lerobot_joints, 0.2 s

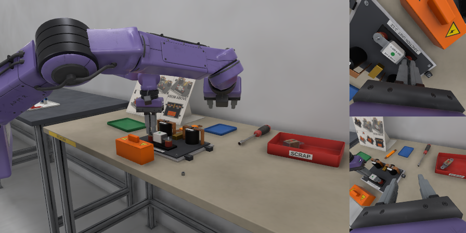R joints 133 40 30 67 18 -56 123, 694 -273 206, 50 65 -57, 79 -61 0, 54. L joints 115 3 55 61 102 91 -109, 589 18 64, 0 0 -100, -79 62 0, 9. Torso joints 675. Base. Camera 184 -936 381, 45 85 -25, 88 -47 -2
{"right_j1.pos": 132.8, "right_j2.pos": 40.1, "right_j3.pos": 29.9, "right_j4.pos": 67.4, "right_j5.pos": 18.0, "right_j6.pos": -56.5, "right_j7.pos": 123.4, "right_grip.pos": 58, "left_j1.pos": 114.5, "left_j2.pos": 3.0, "left_j3.pos": 55.2, "left_j4.pos": 61.3, "left_j5.pos": 101.6, "left_j6.pos": 90.6, "left_j7.pos": -109.4, "left_grip.pos": 10, "t1.pos": 674.6, "forward.pos": 0.0, "left.pos": 0.0, "turn_left.pos": 0.0}

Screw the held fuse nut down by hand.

{"right_j1.pos": 132.8, "right_j2.pos": 40.1, "right_j3.pos": 29.9, "right_j4.pos": 67.4, "right_j5.pos": 18.0, "right_j6.pos": -56.5, "right_j7.pos": 123.4, "right_grip.pos": 58, "left_j1.pos": 113.9, "left_j2.pos": 3.4, "left_j3.pos": 56.2, "left_j4.pos": 61.2, "left_j5.pos": 100.3, "left_j6.pos": 91.1, "left_j7.pos": -127.3, "left_grip.pos": 0, "t1.pos": 674.6, "forward.pos": -0.2, "left.pos": 0.0, "turn_left.pos": 0.0}
